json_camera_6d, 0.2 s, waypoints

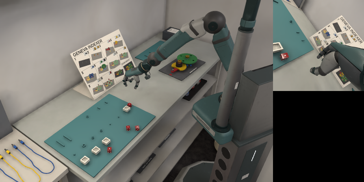R -34 -31 1503, -8 75 65, -95 -25 18, 26, tips 15 18 125, 15 75 125, 6 43 74. Base. Camera 960, -1 -80 -60
{"arm": {"position": [-0.034, -0.031, 1.503], "rotation": [-0.294, 0.608, -0.738, -0.953, -0.247, 0.176], "gripper": 0.026, "thumb": [0.015, 0.018, 0.125], "index": [0.015, 0.075, 0.125], "middle": [0.006, 0.043, 0.074]}, "base": [0.000, 0.000, 0.000]}

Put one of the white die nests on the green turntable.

{"arm": {"position": [-0.058, 0.005, 1.459], "rotation": [-0.149, 0.654, -0.742, -0.986, -0.157, 0.059], "gripper": 0.026, "thumb": [0.016, 0.019, 0.125], "index": [0.015, 0.075, 0.125], "middle": [0.006, 0.043, 0.075]}, "base": [0.000, 0.000, 0.000]}
